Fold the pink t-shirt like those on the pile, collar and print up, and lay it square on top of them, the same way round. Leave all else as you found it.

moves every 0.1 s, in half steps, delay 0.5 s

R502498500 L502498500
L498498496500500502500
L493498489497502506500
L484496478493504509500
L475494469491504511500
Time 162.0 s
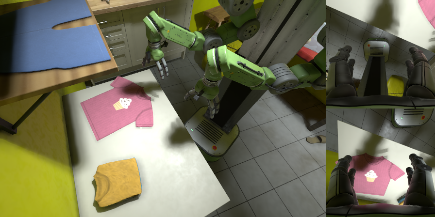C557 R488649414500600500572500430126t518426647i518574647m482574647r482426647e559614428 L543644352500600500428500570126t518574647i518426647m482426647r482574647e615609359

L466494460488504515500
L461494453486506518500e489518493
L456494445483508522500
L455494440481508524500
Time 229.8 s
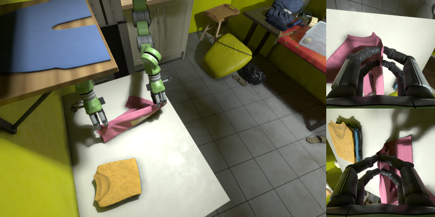C557 R426668336520589459462546580001t518489645i518506643m482507643r482492644e387643428 L495671370517592465539461417000t518509644i518493643m482492643r482508643e471642463

Re502502496 Le502502498
hold
hold
hold
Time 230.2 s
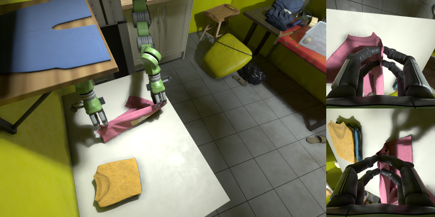C557 R426668336520589459462546580001t518489645i518506643m482507643r482492644e388643428 L495671370517592465539461417000t518509644i518493643m482492643r482508643e471643463

hold
hold
hold
hold
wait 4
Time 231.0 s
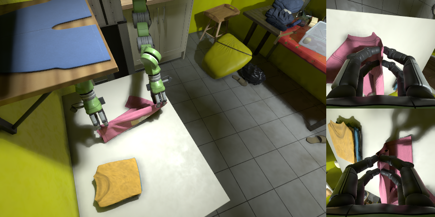C557 R426668336520589459462546580001t518489645i518506643m482507643r482492644e388644428 L495671370517592465539461417000t518509644i518493643m482492643r482508643e471643463

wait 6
R507498495500498500500 L502500500502498500500
R514500487502496500500 L506502497504496502500
R523504476502496502500 L513506489504496502500
R530508469504494502500 L520510482506494503500
R536514464504492502500i500468478 L524516481509492505500
R537522462504490502500 L526520481509490507500
R534528464504490502500 L524526483509488505500
R532530466506490503500 L524528485509488505500
R534534470506490503500 L526530487511492507500
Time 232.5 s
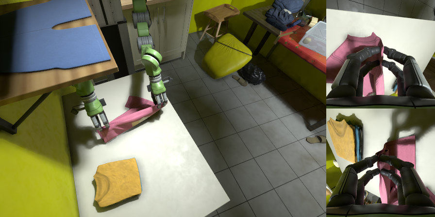C557 R429668333520590460460544580001t518489645i518506643m482507643r482492644e390641423 L497672369516593467542464417000t518509644i518493643m482492643r482508643e473641459

R535536472506492503500 L528530487513494510500
R533540476505494505500 L526534487515494510500
R529544477504494504500 L522536486517494510500
R524546481504496502500 L517534490515496510500
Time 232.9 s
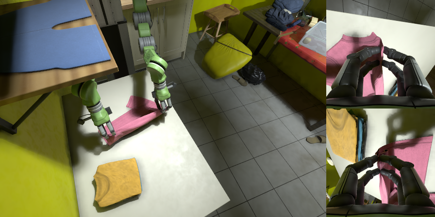C557 R437674325521592465453540579001t518489645i518506643m482507643r482492644e395636414 L503678365515596476549472418000t518509644i518492643m482492643r482508643e476637452

R520542486504496502500 L515530494511496507500m500534477
R515532492 L510524497507498507500
R508524497502498502500 L506518499505498505500
L502508502
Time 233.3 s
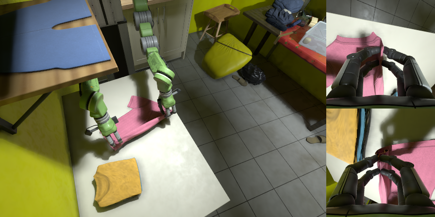C557 R444682319519594471448535578001t518489645i518506643m482507643r482492644e400630406 L508685362509599487555484418000t518509644i518492643m482492643r482508643e481629443

hold
hold
hold
hold
